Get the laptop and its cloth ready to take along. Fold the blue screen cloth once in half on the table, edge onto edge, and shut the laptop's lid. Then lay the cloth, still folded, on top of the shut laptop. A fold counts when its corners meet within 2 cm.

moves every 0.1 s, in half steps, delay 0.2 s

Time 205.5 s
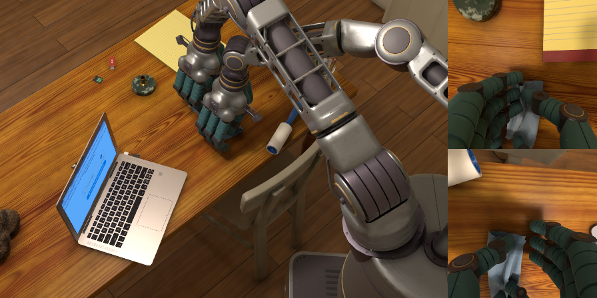C557 R507913529491599491430487430029t500470732i537527735m500528735r463527735e612780504 L487911564491599491571513570000t500514729i537489733m500486734r463489733e519741502

L499482496e489506494
L497482497500500497500i500501500e487506493
R503504494t500498501 L499482496500500497500m500504498e487506493
L500488497500500497500r500501500e492508497
hold
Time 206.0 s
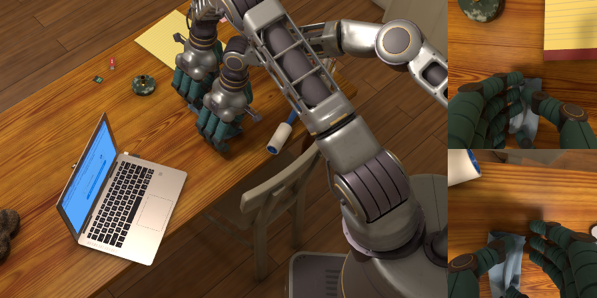C557 R507914529491599491430487430029t500470731i537527735m500528735r463527735e612780504 L486907564494599490571511569000t500513729i537489733m500486734r463490733e516739500

L501496499
Lm500504499
Lt500497499
Rt500498502
hold
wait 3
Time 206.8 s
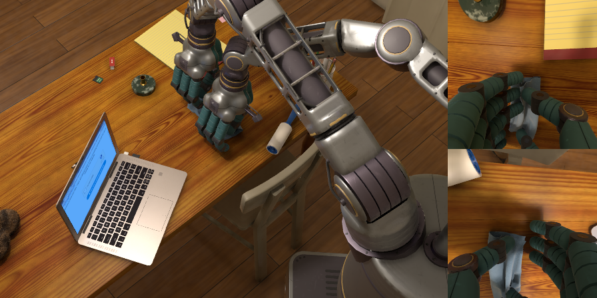C557 R507913529490599491430487430029t500470732i537527735m500528735r463527735e612780504 L486907563495599490571511569000t500513729i537490733m500485734r463491733e516738499

hold
hold
hold
hold
hold
Rt500497501
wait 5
Rt500497500
hold
hold
hold
hold
Rt500498502
hold
hold
L501498499496500504500
L500498497491500508500
L501498499487500512500t500497499m500505498
L500498497486500517500
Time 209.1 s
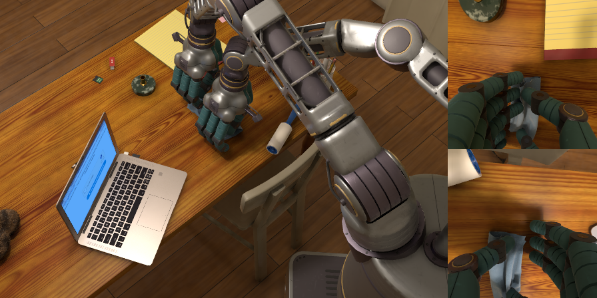C557 R507913529490599491430487430029t500470732i537527735m500528735r463527735e612780504 L486907563494599489571512569000t500513729i537490733m500485734r463491733e516739500

L502498496486502517500
L500498497486502517500
L499498496486500517500
L500500497484500518500
L502500496486502517500
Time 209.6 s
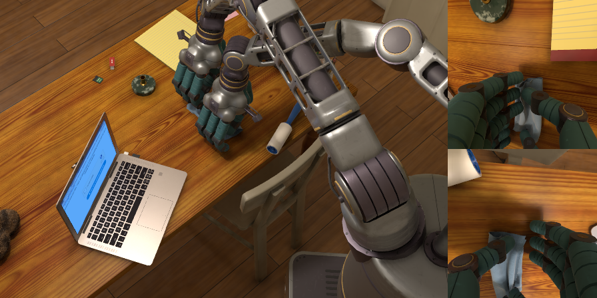C557 R507913529491599491430487430029t500470732i537527735m500528735r463527735e612780504 L485907562483596478569528567000t500513729i537490733m500485734r463491733e526743508

L500500497486502517500
L499500496487502515500
L501500499488502514500
L502500496491502508500
L501496499496500504500
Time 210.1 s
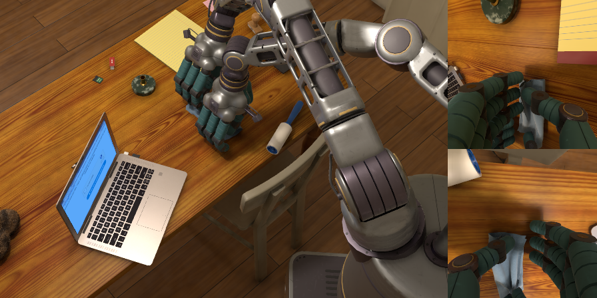C557 R507913529490599491430487430029t500470732i537527735m500528735r463527735e612780504 L484908562470589466564545562000t500513729i537490733m500485734r463491733e536750516

L500496497
hold
hold
hold
L501496499
hold
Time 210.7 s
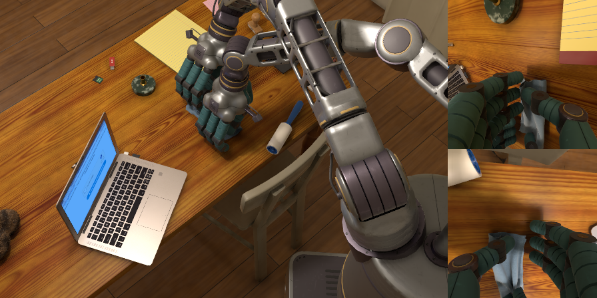C557 R507913529490599491430487430029t500470732i537527735m500528735r463527735e612780504 L483908561467587462563550560000t500513729i537490733m500485734r463491733e539753519

hold
hold
hold
hold
hold
Rt500498501
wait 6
Rt500498500
hold
hold
hold
hold
Rt500498501 L502502496498500504500
L499506496496500507500
Rt500498502 L500512494494502506500
L499510496497502506500
L500508497
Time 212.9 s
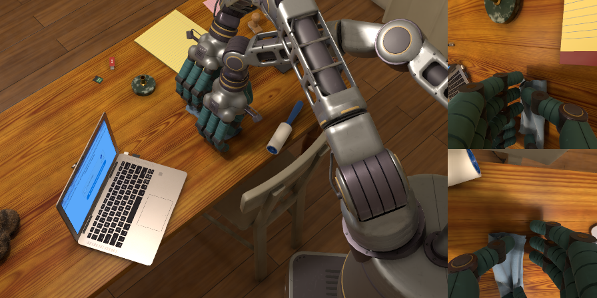C557 R507914529490599491430487430029t500470731i537527735m500528735r463527735e612780504 L483909561465585461562552559000t500513729i537490733m500485734r463491733e540755520

L503504500
L506502500507500496500
L506500500513500490500
L503496497520500483500
L501496499524498479500
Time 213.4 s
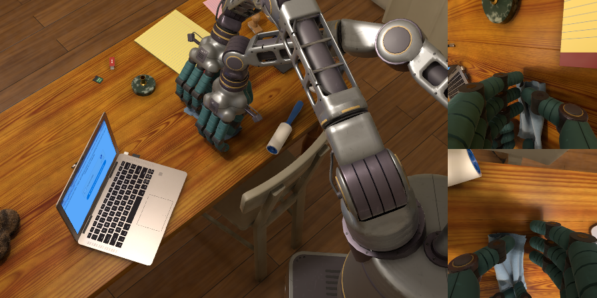C557 R507913529490599491430487430029t500470732i537527735m500528735r463527735e612780504 L483912561464585461561553559000t500513729i537490733m500485734r463491733e541757521

L501494499527498477500
L504494502526500475500
L504496499523500475500e421476443
L501496499522500476500
L501496499519498479500
